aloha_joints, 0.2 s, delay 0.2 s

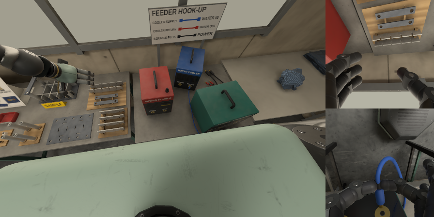R joints 48 84 -124 114 -6 -17 2, 194 -393 46, 12 19 -98, -10 98 18, 3, tips 0 -13 129, 23 78 145, 0 8 131, -23 78 145. L joints 114 73 -114 118 -59 -9 29, 562 337 403, 48 -13 -87, 25 97 0, 59, tips 0 39 145, 23 -38 147, 0 -38 146, -23 -38 147. Torso joints 937. Base. Camera 115 -10 843, 44 -7 -90, -15 -99 0
[1.991, 1.269, -1.995, 2.067, -1.035, -0.163, 0.504, 0.47, 0.000, 0.039, 0.145, 0.023, -0.038, 0.147, 0.000, -0.038, 0.146, -0.023, -0.038, 0.147, 0.836, 1.470, -2.170, 1.985, -0.110, -0.302, 0.037, 0.03, 0.000, -0.013, 0.129, 0.023, 0.078, 0.145, 0.000, 0.008, 0.131, -0.023, 0.078, 0.145, 0.937, 0.000, 0.000, 0.000]

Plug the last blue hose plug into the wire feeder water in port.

[1.991, 1.270, -1.995, 2.068, -1.035, -0.164, 0.504, 0.47, 0.000, 0.039, 0.145, 0.023, -0.038, 0.147, 0.000, -0.038, 0.146, -0.023, -0.038, 0.147, 0.856, 1.455, -2.146, 1.975, -0.157, -0.298, 0.059, 0.00, 0.000, -0.003, 0.124, 0.023, 0.078, 0.145, 0.000, -0.008, 0.121, -0.023, 0.077, 0.145, 0.937, 0.000, 0.000, 0.000]
